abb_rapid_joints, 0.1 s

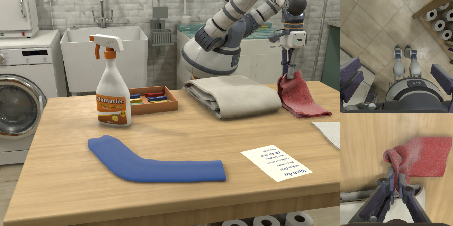R joints 163 -5 -44 78 30 -73 -90, 456 -396 953, 5 -4 -100, 73 -68 6, 5. L joints 156 31 97 103 -45 -108 82, 287 103 1062, 0 0 -100, 0 -100 0, 120. Torso joints 379. Camera 773 -1603 1296, -52 76 -39, 83 56 0
T_ROB_R: MoveAbsJ [163.5,-5.0,-44.3,78.4,30.1,-72.7,-89.8], vmax, fine, tool0;
T_ROB_R: g_MoveTo 5.1;
T_ROB_L: MoveAbsJ [155.8,31.1,97.4,102.9,-44.9,-107.7,81.7], vmax, fine, tool0;
T_ROB_L: g_MoveTo 120.0;
Set_torso [379.4];

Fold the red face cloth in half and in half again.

T_ROB_R: MoveAbsJ [158.9,-1.2,-43.6,73.1,30.0,-72.9,-89.1], vmax, fine, tool0;
T_ROB_R: g_MoveTo 0.8;
